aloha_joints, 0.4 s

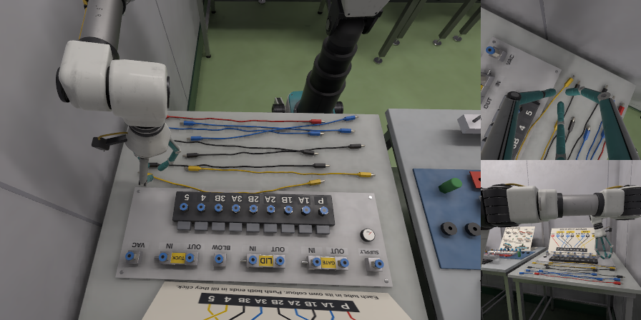R joints 97 79 -92 83 -105 92 13, 504 -594 80, 0 -26 -97, -99 14 -4, 24, tips 0 -19 199, 16 9 199, -16 9 200. Torso joints 306. Base. Camera 762 -381 654, -43 0 -90, 3 100 -1
[1.695, 1.370, -1.610, 1.454, -1.831, 1.600, 0.220, 0.14, 0.000, -0.019, 0.199, 0.016, 0.009, 0.199, -0.016, 0.009, 0.200, 0.306, 0.000, 0.000, 0.000]

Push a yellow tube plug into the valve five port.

[1.687, 1.227, -1.690, 1.411, -2.007, 1.756, 0.185, 0.14, 0.000, -0.019, 0.199, 0.016, 0.009, 0.199, -0.016, 0.009, 0.200, 0.307, 0.000, 0.000, 0.000]
